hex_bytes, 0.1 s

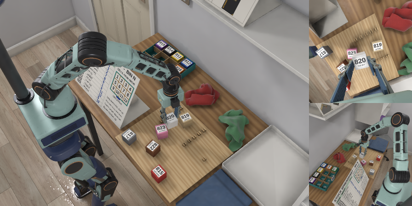R 21 1290 887, 0 100 0, 90 0 44, 48. Base. Camera 2251, -3 80 60, 100 4 0

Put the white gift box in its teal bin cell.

8E88368068098068BAAD9800800800
